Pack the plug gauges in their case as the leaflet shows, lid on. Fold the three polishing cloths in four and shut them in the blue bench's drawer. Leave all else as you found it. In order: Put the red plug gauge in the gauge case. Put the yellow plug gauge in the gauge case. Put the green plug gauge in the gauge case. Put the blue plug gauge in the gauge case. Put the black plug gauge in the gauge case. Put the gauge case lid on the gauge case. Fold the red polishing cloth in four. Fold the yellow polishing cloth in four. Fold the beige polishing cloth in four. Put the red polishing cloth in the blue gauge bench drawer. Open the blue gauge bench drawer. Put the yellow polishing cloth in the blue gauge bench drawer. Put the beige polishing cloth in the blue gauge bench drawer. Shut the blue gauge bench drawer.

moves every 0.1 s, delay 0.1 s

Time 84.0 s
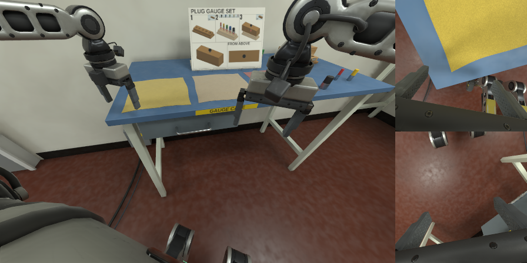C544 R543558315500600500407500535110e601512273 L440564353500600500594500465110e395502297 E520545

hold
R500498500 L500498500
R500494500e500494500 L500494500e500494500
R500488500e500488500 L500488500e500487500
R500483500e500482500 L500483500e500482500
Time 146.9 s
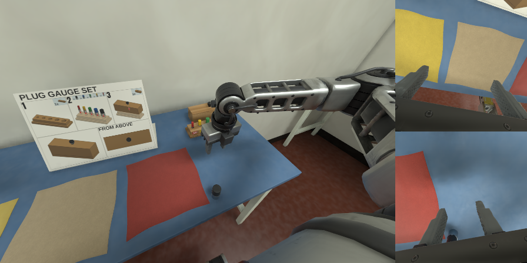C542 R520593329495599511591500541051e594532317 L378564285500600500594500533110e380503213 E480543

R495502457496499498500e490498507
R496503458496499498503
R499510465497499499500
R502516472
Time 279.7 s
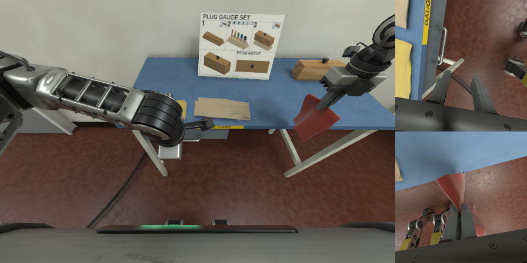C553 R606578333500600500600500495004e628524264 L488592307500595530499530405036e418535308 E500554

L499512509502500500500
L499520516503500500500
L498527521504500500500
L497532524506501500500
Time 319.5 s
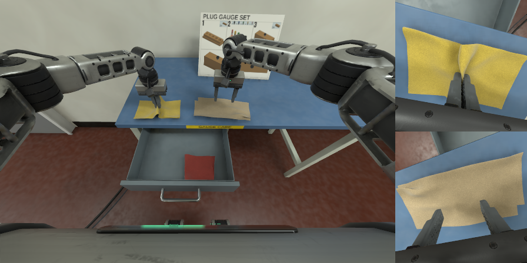C553 R534601370500600500401500512065e574535311 L458608369500600500400500501003e422537309 E500554

L499479500
L499479501
L500479501
L501479501e500487501
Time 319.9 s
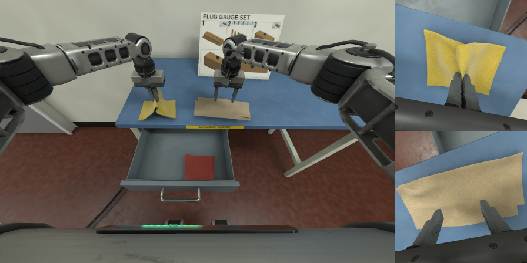C553 R534601370500600500401500512065e574535311 L458599369500600500400500501003e420533309 E500554

L501480500
L500480500
L500480500
L501479500
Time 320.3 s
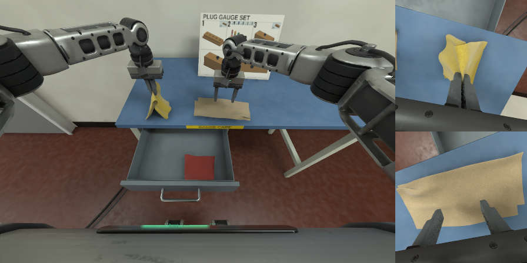C553 R534601370500600500401500512065e574535311 L458591370500600500400500501003e420528309 E500554

L501482500
L500486500
L500491500
hold
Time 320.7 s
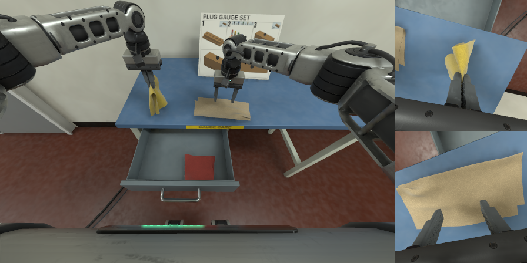C553 R534601370500600500401500512065e574535311 L458582370500600500400500501003e420524309 E500554

L500499500
hold
hold
hold
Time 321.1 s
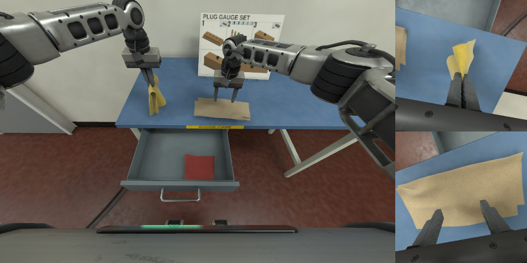C553 R534601370500600500401500512065e574535311 L458580370500600500400500501003e420524309 E500554

hold
hold
hold
hold
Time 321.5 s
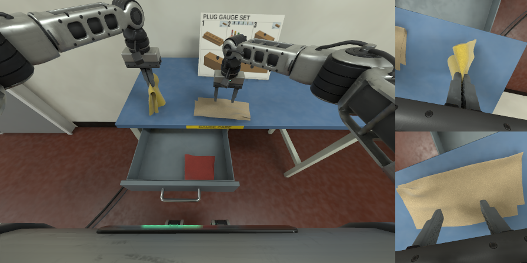C553 R534601370500600500401500512065e574535311 L458580370500600500400500501003e420524309 E500554

hold
hold
hold
hold
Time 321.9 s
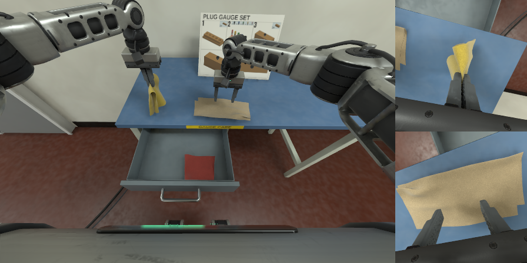C553 R534601370500600500401500512065e574535311 L458581370500600500400500501003e420524309 E500554

hold
hold
hold
hold
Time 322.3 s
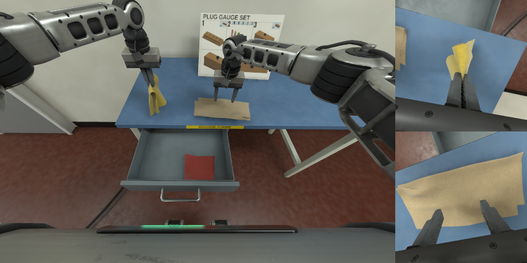C553 R534601370500600500401500512065e574535311 L458581370500600500400500501003e420524309 E500554

hold
hold
hold
hold
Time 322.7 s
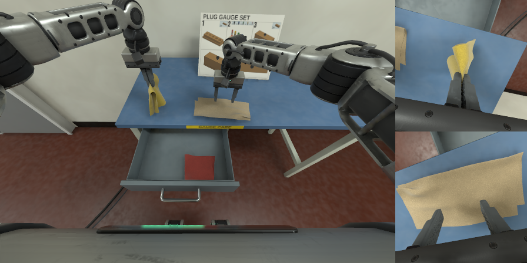C553 R534601370500600500401500512065e574535311 L458581370500600500400500501003e420524309 E500554

hold
hold
L499500495
L498500488
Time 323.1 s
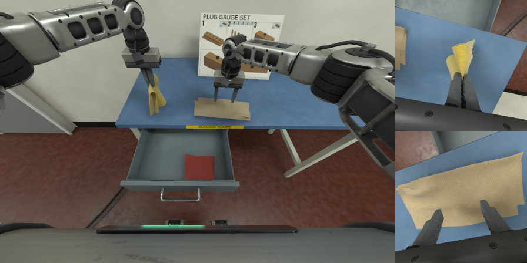C553 R534601370500600500401500512065e574535311 L458581370500600500400500501003e420524309 E500554

L496500481
L495500475e477497488
L494501470e475497486
L494501467499501499500e475496484
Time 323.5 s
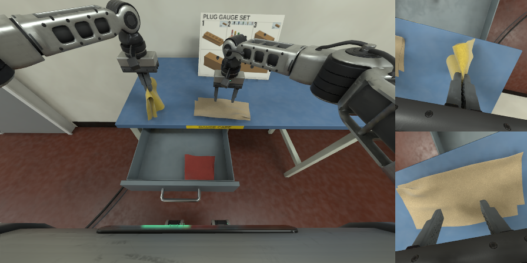C553 R534601370500600499401500512065e574535311 L457581362500600500400500501003e412524305 E500554

L494501466e477498484
L494501466
L494501467
L494502467
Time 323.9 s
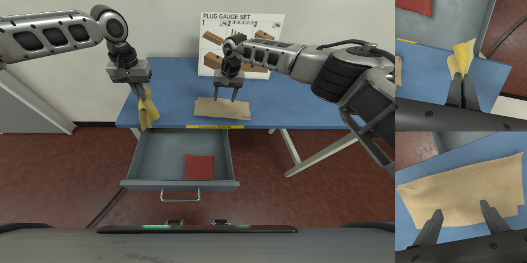C553 R534601370500600500401500512065e574535311 L454581347500600500400500502003e401522298 E500554

L494502468
L494501468
L494501467
L493501467
